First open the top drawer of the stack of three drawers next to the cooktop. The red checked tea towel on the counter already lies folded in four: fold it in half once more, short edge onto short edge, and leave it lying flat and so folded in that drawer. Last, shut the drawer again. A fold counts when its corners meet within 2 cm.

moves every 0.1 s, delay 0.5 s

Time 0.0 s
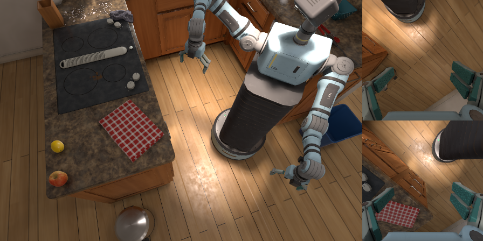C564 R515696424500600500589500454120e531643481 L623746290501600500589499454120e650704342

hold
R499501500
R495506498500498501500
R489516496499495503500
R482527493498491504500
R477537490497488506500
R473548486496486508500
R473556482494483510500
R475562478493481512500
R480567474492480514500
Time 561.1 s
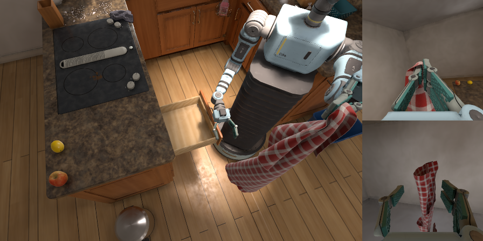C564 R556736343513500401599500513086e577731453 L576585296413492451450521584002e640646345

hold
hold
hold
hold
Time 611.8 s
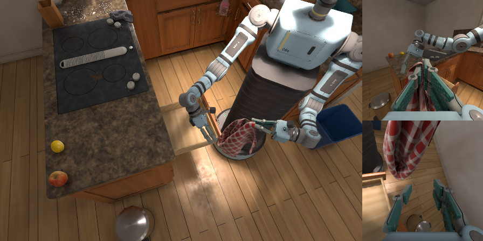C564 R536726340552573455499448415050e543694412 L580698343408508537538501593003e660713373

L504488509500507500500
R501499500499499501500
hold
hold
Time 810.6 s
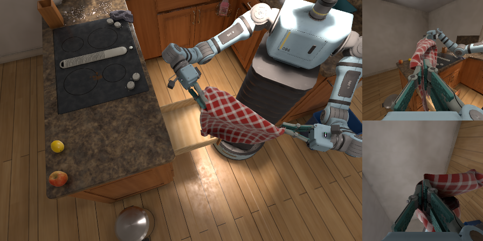C564 R520661342555525420489597523002e525678424 L592670319405503532532501595003e668697349

R515464529 L518468524
R512552519 L514555517
R506580507 L507581507
R500547502 L502547501
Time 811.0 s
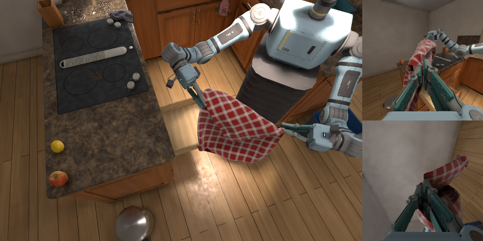C564 R519661343554525419489597522002e525678424 L590668319405504531531502595003e666696348

L499513497
hold
L501501499
hold
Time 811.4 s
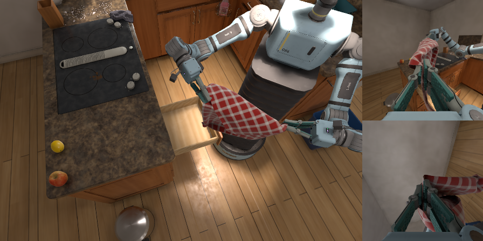C564 R523660349552526418489596524002e523682434 L595669324404505529529501596003e671701352

hold
hold
L500500500
hold
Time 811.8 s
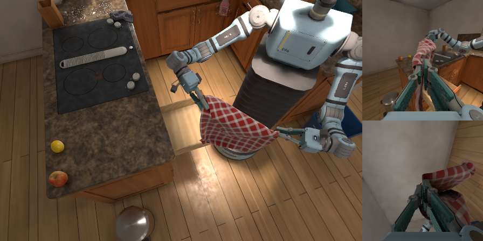C564 R523672349553526419489597524002e525687437 L595681323405505530530501595003e673705356

hold
hold
hold
hold
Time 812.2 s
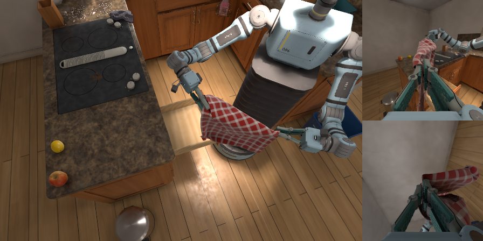C564 R523671349553526419489597524002e525687437 L595681324405505530530501595003e673705356

hold
hold
hold
hold
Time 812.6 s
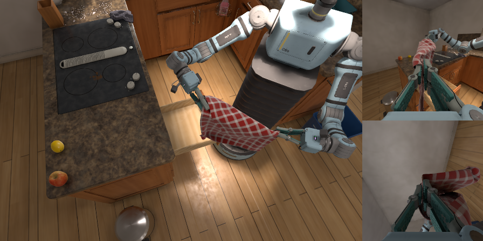C564 R523672349553526419489597524002e525687437 L595681324405505530530501595003e673705356

hold
hold
hold
hold
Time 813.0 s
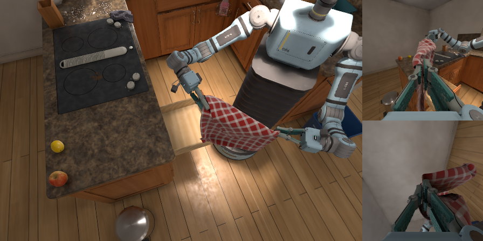C564 R523672349553526419489597524002e525687437 L595681324405505530530501595003e673705356

hold
hold
hold
hold
